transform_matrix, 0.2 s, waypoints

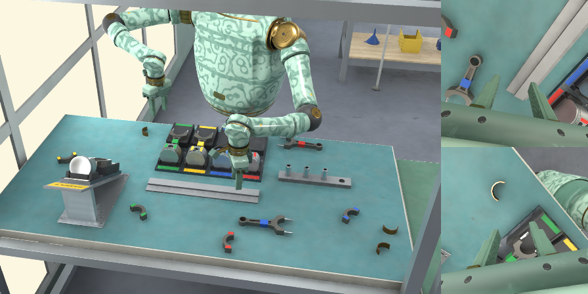R 341 -152 128, -1 1 -100, -100 4 1, 50. L 480 346 108, 0 -1 -100, -66 -76 1, 50. Base. Camera 1540 1127 1152, -64 -51 -57, -63 78 1
right matrix: -0.044 -0.999 -0.008 0.341 -0.999 0.044 0.012 -0.152 -0.011 0.008 -1.000 0.128; gripper: 0.050
left matrix: 0.756 -0.655 -0.003 0.480 -0.655 -0.756 -0.012 0.346 0.005 0.011 -1.000 0.108; gripper: 0.050
base: 0.000 0.000 0.000

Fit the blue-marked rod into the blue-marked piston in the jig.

right matrix: -0.139 -0.990 -0.007 0.353 -0.990 0.139 0.003 -0.184 -0.002 0.008 -1.000 0.129
left matrix: 0.675 -0.737 0.005 0.490 -0.737 -0.675 -0.003 0.394 0.005 -0.002 -1.000 0.095
